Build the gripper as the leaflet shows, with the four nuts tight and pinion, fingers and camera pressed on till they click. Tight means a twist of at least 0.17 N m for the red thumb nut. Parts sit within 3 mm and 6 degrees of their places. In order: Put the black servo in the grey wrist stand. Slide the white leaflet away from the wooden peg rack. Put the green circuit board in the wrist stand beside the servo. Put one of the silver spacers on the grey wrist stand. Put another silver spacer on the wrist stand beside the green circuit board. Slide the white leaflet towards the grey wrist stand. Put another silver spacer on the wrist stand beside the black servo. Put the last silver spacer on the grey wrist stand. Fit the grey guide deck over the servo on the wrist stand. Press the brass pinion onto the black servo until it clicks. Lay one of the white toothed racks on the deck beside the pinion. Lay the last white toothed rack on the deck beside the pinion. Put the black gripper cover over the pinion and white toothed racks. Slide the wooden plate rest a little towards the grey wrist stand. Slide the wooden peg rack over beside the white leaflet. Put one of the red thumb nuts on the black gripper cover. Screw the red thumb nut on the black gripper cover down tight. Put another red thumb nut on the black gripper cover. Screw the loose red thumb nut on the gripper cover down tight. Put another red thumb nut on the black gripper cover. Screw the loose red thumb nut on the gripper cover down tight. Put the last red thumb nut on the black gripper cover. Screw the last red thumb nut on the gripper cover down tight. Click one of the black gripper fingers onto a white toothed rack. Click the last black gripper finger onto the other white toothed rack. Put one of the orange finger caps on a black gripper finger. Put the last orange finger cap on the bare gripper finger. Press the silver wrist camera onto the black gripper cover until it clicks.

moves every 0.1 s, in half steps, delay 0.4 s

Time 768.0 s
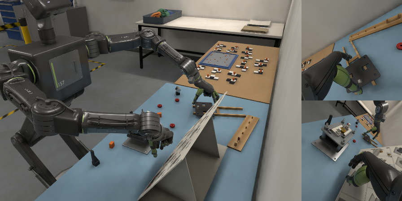C530 R500652410501600500538499592031t515524625i524570625m506569625r490540566l479539559e420594382 L565658508501600500401501511096t515512623i524394624m506394626r490460566l478461560e488584560

hold
hold
Lt500491501i500505501m500505499
Lm500505499
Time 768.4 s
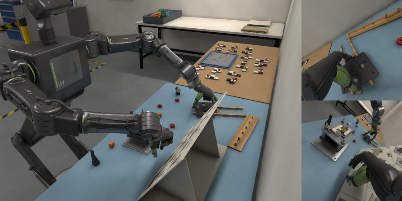C530 R500652410501600500538499592031t515524625i524570625m506569625r490540566l479539559e420594382 L565665508500600500401500511096t515512623i524394624m506394626r490460566l478461560e488587559

Lt500492501i500506501m500505500
Lt500499500i500501500m500501500
Lt501490502i500505501m500505501r500500499l501500499
Lt501481502i500509502m500509501r500500497l501500497
Lt501473502i499513503m500513501
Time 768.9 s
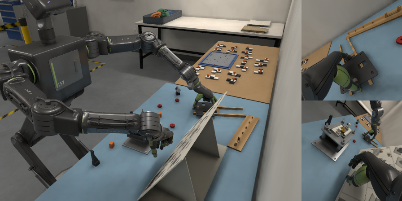C530 R500652410501600500538499592031t515524625i524570625m506569625r490540566l479539559e420594382 L565665508501600500401501511094t515506624i524398625m506398625r490460566l478461560e488587559

Lr500500497
Li499513502m500513500r500500497l501499497
hold
Lr500500497
L496496501r500500497l500500498
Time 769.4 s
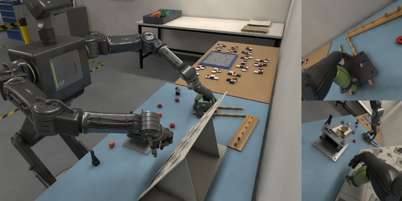C530 R500651410501600500538499592031t515524625i524570625m506569625r490540566l479539559e420594382 L565665508501600500401501511091t515505624i524399625m506399625r490460563l479461557e488587559

L491486508500502500500
L484476518500506500500r500499497l500500498
L466468533500516500500e478478550
L448462546500528500500
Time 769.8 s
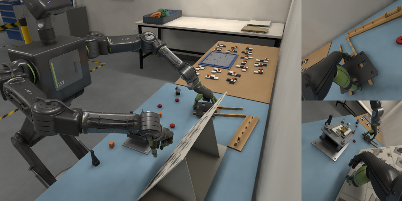C530 R500652410501600500538499592031t515524625i524570625m506569625r490540566l479539559e420594382 L565665508501600500401501511090t515505624i524399625m506399625r490460560l479460554e488587559

L434458549500542500500r499499499l500499499
L429458540500554500500
L430460528499560502500
L432466516499562502500t500474501r500498499l500499499
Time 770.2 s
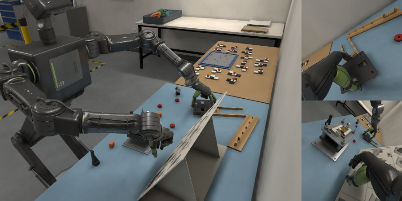C530 R500652410501600500538499592031t515524625i524570625m506569625r490540566l479539559e420594382 L560660513501600500402501520090t515505624i524399625m506399625r490459557l479460552e483583571

L434468504499562502500
L434470496499562502500
L434472490499562502500
L435474486500562500500
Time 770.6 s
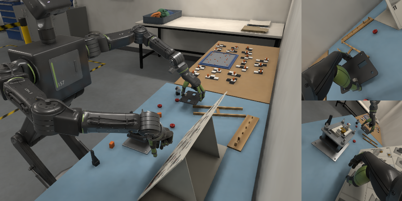C530 R500651410501600500538499592031t515524625i524570625m506569625r490540566l479539559e420594382 L545652521501600500418500557090t515505624i524399625m506399625r490458557l478459552e471583587

L435474481500562500500
L433474475499560502500
L431476468499560502500e507488490
L429476465499562502500
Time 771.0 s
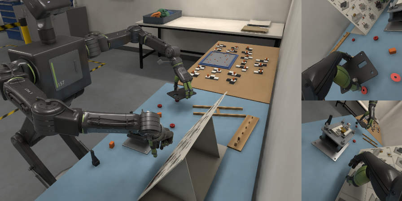C530 R500652410501600500538499592031t515524625i524570625m506569625r490540566l479539559e420594382 L531646520500600500452500588090t515505624i524399625m506399625r490457556l478458551e466585592

L429476459499562502500
L430478455501560503500
L431480453502560501500
L431482451500560500500
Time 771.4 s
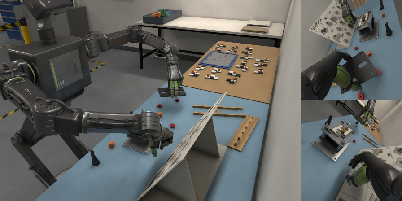C530 R500652410501600500538499592031t515524625i524570625m506569625r490540566l479539559e420594382 L517642515501600500496500600090t515505624i524399625m506399625r490457556l478458551e467583591

L434482450499560502500
L438482449499560502500e541480442
L443484447500560500500e541478435
L448484446500560500500
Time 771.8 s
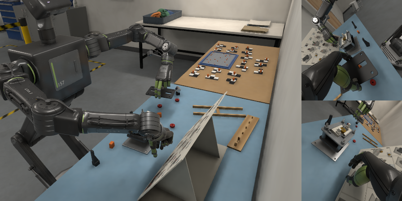C530 R500652410501600500538499592031t515524625i524570625m506569625r490540566l479539559e420594382 L502638505501600500541499591090t515505624i524399625m506399625r490457556l478458551e473581584

L452488447502558501500
L457488444500558500500
L464490442500560500500
L467492439500560500500e529488394
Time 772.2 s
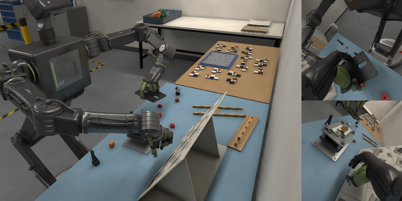C530 R500652410501600500538499592031t515524625i524570625m506569625r490540566l479539559e420594382 L490634493501600500577500563090t515505624i524399625m506399625r490457556l478458551e482578571

L474492435500558500500
L482494431500558500500
L492500424500558500500
L502502421500554500500e495502370
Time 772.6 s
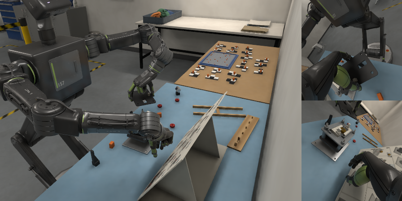C530 R500651410501600500538499592031t515524625i524570625m506569625r490540566l479539559e420594382 L482633481500600500597499522090t515505624i524399625m506399625r490457556l478458551e490576550

L510504428500544500500
L517504438499534497500
L519504452499524497500
L520504464498514499500
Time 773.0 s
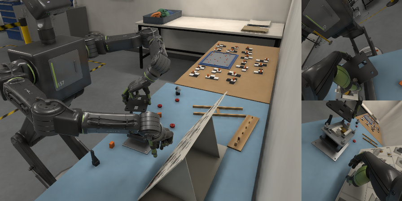C530 R500652410501600500538499592031t515524625i524570625m506569625r490540566l479539559e420594382 L479632465500600500598500478090t515505624i524399625m506399625r490457556l478458551e492576524

L515506478500506500500
L511504487501504498500
L504504495
L498504499
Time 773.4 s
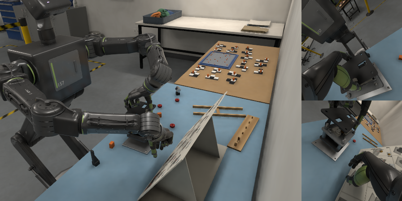C530 R500652410501600500538499592031t515524625i524570625m506569625r490540566l479539559e420594382 L484634452500600500590500456090t515505624i524399625m506399625r490457556l478458551e488578507

hold
hold
hold
hold
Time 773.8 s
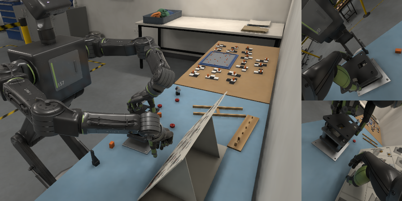C530 R500652410501600500538499592031t515524625i524570625m506569625r490540566l479539559e420594382 L486635449500600500588500453090t515505624i524399625m506399625r490457556l478458551e487579504

hold
L501498504
hold
hold
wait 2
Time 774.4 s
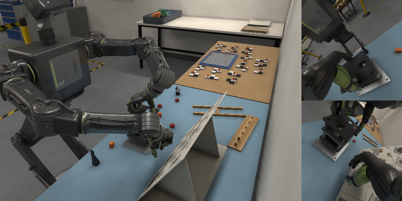C530 R500652410501600500538499592031t515524625i524570625m506569625r490540566l479539559e420594382 L486635449501600500589499454090t515505624i524399625m506399625r490457556l478458551e487579504

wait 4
R497496503
hold
R499498502
R499498502
hold
hold
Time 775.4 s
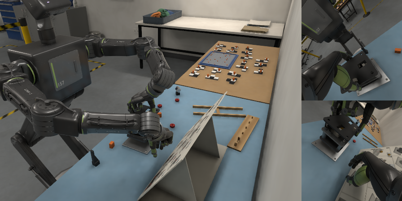C530 R500651410501600500538499592031t515524625i524570625m506569625r490540566l479539559e420594382 L486635449501600500589500454090t515505624i524399625m506399625r490457556l478458551e487580504

L497502503
L497506503497500501500
L499506504
L499506504
L497504503
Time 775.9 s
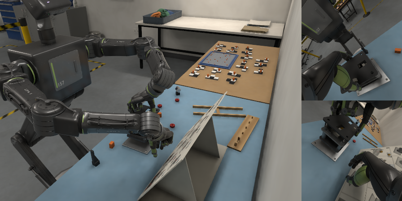C530 R500651410501600500538499592031t515524625i524570625m506569625r490540566l479539559e420594382 L486636449501600500589499453090t515505624i524399625m506399625r490457556l478458551e487580504

L497504501
L497504501
L497504501
hold
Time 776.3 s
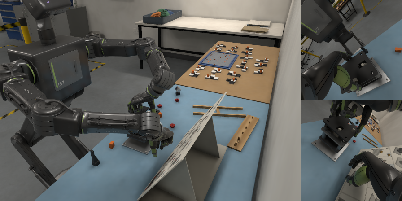C530 R500651410501600500538499592031t515524625i524570625m506569625r490540566l479539559e420594382 L486638450500600499589500453090t515505624i524399625m506399625r490457556l478458551e488581505

hold
hold
hold
hold
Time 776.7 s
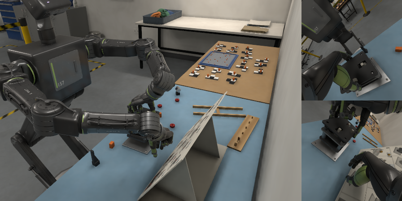C530 R500651410501600500538499592031t515524625i524570625m506569625r490540566l479539559e420594382 L486639449500600499589500454090t515505624i524399625m506399625r490457556l478458551e488582505

hold
L499502502
L499508502
L497510501e497500495
L497508501
L497502501
hold
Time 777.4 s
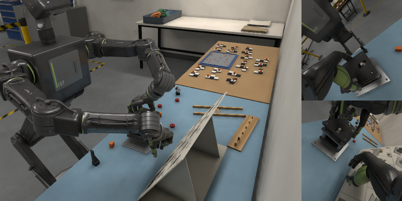C530 R500651410501600500538499592031t515524625i524570625m506569625r490540566l479539559e420594382 L486640449500600499589500454090t515505624i524399625m506399625r490457556l478458551e488582505

hold
Lt501487502i500507502m500506501
R497498501 Lt501500500i500501500m500501500
Lt500502500i500498500m500498500
Lt500504500i500497500m500496500
Lt500506499i500496499m500494500r500501502l500501501
Li500497499m500496500r500504504l501503503
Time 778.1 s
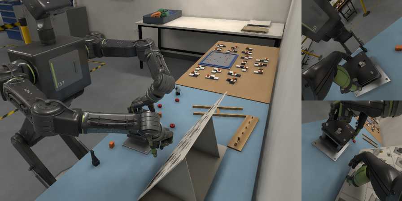C530 R500651410501600500538499592031t515524625i524570625m506569625r490540566l479539559e420594382 L486641449500600499589500453092t515506624i524399625m506399625r490457556l478458551e487582504

Lt500502499r500501505l501502505
Li500499500r500501503
L497490501r500499505l500500503
L499474502l500499503
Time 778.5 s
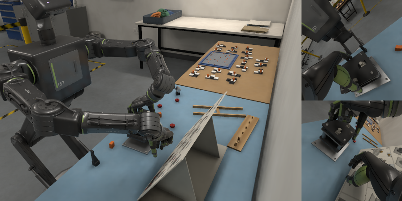C530 R500651410501600500538499592031t515524625i524570625m506569625r490540566l479539559e420594382 L486641449500600499589500454096t515512623i524395624m506393625r490458557l478460552e487582504

L489462507500498500500l500500503
L474462517500496500500r500500502
L454470532500486500500t500497501i500503501m500503500
L436476551500472500500r500501501l500500501e519480579
